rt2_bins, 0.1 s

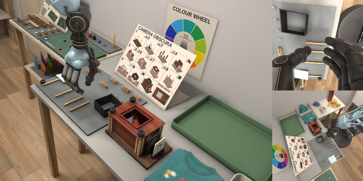R 545 -44 166, 0 -1 -100, -100 1 0, 32, tips 0 -28 176, 30 26 178, 0 27 178, -30 26 178. Camera 55 -749 768, 62 52 -59, 69 -72 10

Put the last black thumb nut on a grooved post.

0 126 150 125 130 128 133 201 128 128 128 128 128 128 128 128 128 128 128 128
